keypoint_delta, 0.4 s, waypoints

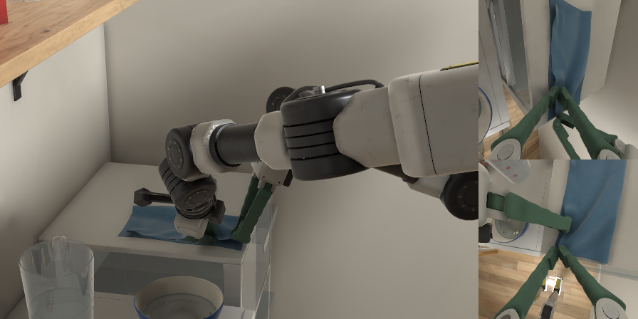R 10 677 1303, -36 92 -15, -12 12 99, 0. L -54 685 1313, 9 74 67, 28 -66 70, 0. Camera 1582, 0 38 93, 100 -1 0

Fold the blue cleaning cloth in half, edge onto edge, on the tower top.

R496502492499501504501499496 L500501500501501500501501500
